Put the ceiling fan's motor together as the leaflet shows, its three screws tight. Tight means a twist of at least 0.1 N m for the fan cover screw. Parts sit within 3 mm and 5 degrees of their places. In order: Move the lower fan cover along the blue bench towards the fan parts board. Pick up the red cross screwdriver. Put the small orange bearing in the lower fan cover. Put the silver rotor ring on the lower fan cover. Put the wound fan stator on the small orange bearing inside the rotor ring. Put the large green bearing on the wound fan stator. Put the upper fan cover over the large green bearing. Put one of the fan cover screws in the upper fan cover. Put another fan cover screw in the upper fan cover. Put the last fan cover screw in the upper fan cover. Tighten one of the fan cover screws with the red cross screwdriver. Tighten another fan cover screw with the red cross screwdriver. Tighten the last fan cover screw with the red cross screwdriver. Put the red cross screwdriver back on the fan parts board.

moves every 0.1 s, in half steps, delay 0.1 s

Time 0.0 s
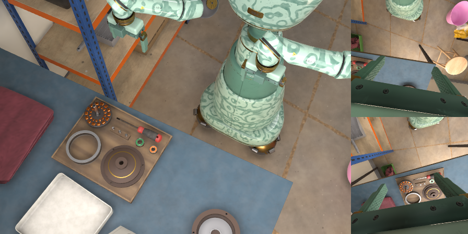C564 R450802467500600499586499449110e513777486 L556806425500600499586500449110e628760416

hold
R500498500
R497498503501498501500
R493494504503494506500
R487492507504490510500
R483486508507488513500
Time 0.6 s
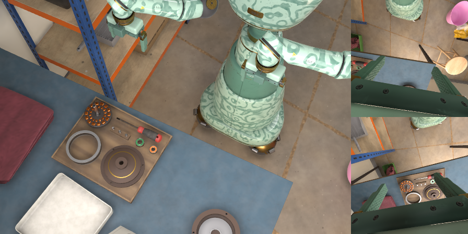C564 R449801467496600500588503453110e513777487 L556806424500600499586500449110e628760416

R479482513510484518500
R475478511513480521500 L501498501
R472476511516476524500
R469470508518472527500e493516513
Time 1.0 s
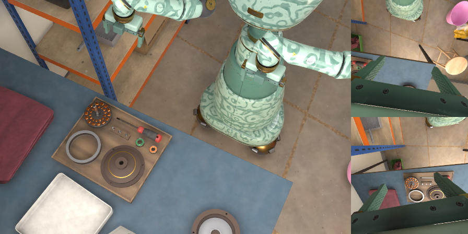C564 R444797470481598508592520466110e511780489 L556806425500600499586500449110e628760416

R467464507520468531500e494518514
R466458503523464534500
R470454499527462538500
R473448490530458541500
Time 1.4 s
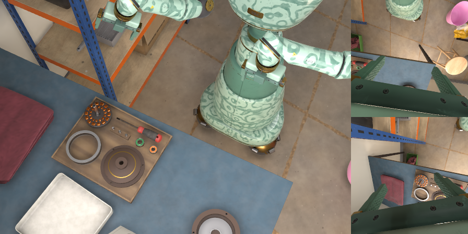C564 R437789470455588515589546495110e509785493 L556806425500600499586500449110e628760415

R480444480534452542500
R487442470540448545500
R496440459545444551500
R504438448552436555500e491536548
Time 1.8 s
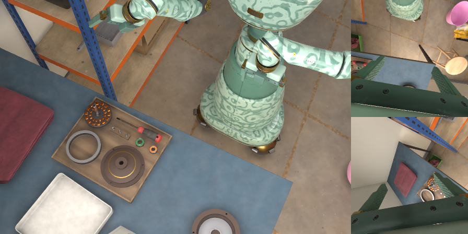C564 R434777464424563514562566541110e506791500 L556806425500600499586500449110e628760415

R511438443564430558500e490540555
R516442445574430562500e484540564
R517448452575434564500e480540571
R520450458576440565500e477536574
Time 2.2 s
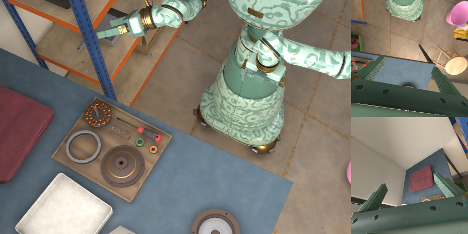C564 R437764452402517487495540591110e504799512 L556806425500600499586500449110e628760415

R523452463576448568500e476530572
R528448463575454572500e473524572
R538446462572458578500e467516572
R551446460568460585500e462510572
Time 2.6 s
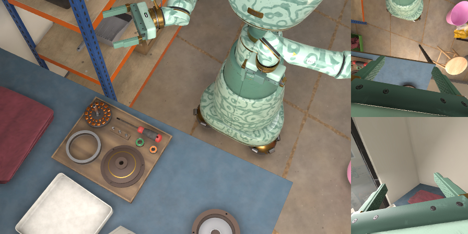C564 R442754445410486460462484591110e498804526 L556806425500600499586500449110e628760415

R562450458561462592500e455502568
R574456455555464598500e443494562
R583468453551466602500e435484557
R586482456544466603500e426472551
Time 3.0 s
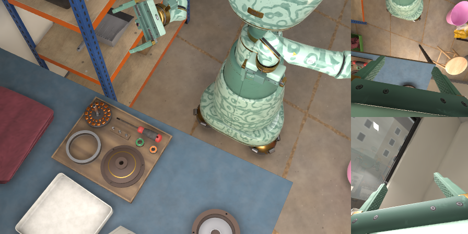C564 R458745435445458428475426562110e488803539 L556806425500600499586500449110e628760415

R583500462540466605500e419460547
R578518470537466605500e418452542
R572536482534464602500e419444538
R569548496528460596500e425440532
